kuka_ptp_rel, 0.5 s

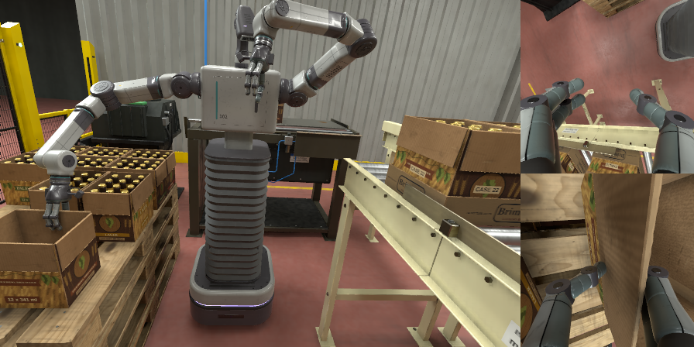R joints -6 81 -25 76 -83 35 161, 439 -632 753, 33 0 -94, 94 1 33, 1, tips 0 -9 144, 12 9 146, -12 9 146. L joints -36 143 72 110 -64 77 -131, 420 51 1252, 31 -11 -94, -89 32 -33, 59, tips 0 39 145, 12 -38 147, -12 -37 147. Torso joints 291. Camera 1294 16 1289, -94 7 -33, 5 100 7

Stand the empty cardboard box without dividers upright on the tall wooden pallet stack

R: PTP_REL {A1 -0.79, A2 1.15, A3 0.12, A4 0.78, A5 0.91, A6 -0.43, A7 0.26}
R: GRIP(2.7)
R: SET_thumb({thumb_x 0.0, thumb_y -20.5, thumb_z 9.9})
R: SET_index({index_x 0.0, index_y 18.3, index_z 7.8})
R: SET_middle({middle_x 0.0, middle_y 18.7, middle_z 7.8})
L: GRIP(59.7)
